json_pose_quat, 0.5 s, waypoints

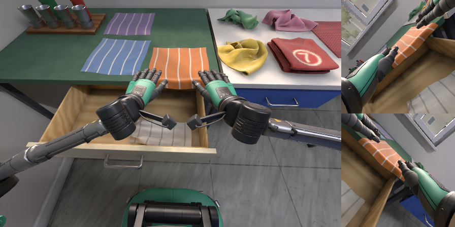R 484 -109 779, 36 0 -93, 92 17 35, 27, tips 55 104 75, 27 143 96, 5 149 107, -18 145 98, -40 123 85. L 484 85 778, 36 1 -93, -92 17 -36, 28, tips 56 -104 74, 27 -143 96, 5 -151 104, -18 -145 98, -40 -122 85. Base. Camera 198 3 1152, 52 3 -85, 4 -100 -1
{"right": {"position": [0.484, -0.109, 0.779], "rotation": [0.138, 0.635, 0.751, 0.117], "gripper": 0.027, "thumb": [0.055, 0.104, 0.075], "index": [0.027, 0.143, 0.096], "middle": [0.005, 0.149, 0.107], "ring": [-0.018, 0.145, 0.098], "little": [-0.040, 0.123, 0.085]}, "left": {"position": [0.484, 0.085, 0.778], "rotation": [0.143, -0.635, 0.750, -0.117], "gripper": 0.028, "thumb": [0.056, -0.104, 0.074], "index": [0.027, -0.143, 0.096], "middle": [0.005, -0.151, 0.104], "ring": [-0.018, -0.145, 0.098], "little": [-0.040, -0.122, 0.085]}, "base": [0.000, 0.000, 0.000]}

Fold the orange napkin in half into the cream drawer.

{"right": {"position": [0.511, -0.105, 0.802], "rotation": [0.251, 0.606, 0.725, 0.209], "gripper": 0.030, "index": [0.027, 0.143, 0.097], "middle": [0.004, 0.153, 0.102], "ring": [-0.018, 0.144, 0.098]}, "left": {"position": [0.513, 0.085, 0.802], "rotation": [0.253, -0.608, 0.723, -0.210], "gripper": 0.030, "middle": [0.004, -0.154, 0.102], "ring": [-0.018, -0.144, 0.098]}}
